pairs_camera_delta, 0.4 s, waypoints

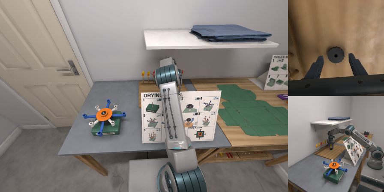R 186 -76 899, 1 72 70, 4 70 -72, 58. Base. Camera 616, 0 -72 -69

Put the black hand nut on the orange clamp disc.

position x=+0 y=+17 z=+17 | base forward=+0 left=+0 turn_left=+0.0
